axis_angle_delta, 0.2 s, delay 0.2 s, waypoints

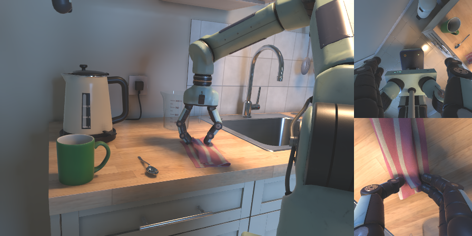R 387 -667 25, 0 0 -100, 97 23 0, 40, tips 0 -32 176, 15 31 178, -15 31 178. L 448 -42 356, 0 0 -100, 0 -100 0, 152, tips 0 92 177, 15 -91 178, -15 -91 178. Camera 160 179 290, 33 -92 -23, -93 -35 6

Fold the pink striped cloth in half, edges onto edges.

right position: -0.1 0.0 0.1; rotation: -0.48 -0.33 -0.81 0.1; gripper: 4.0; thumb: 0.0 0.0 0.0; index: 0.0 0.0 0.0; middle: 0.0 0.0 0.0
left position: 0.0 0.0 0.0
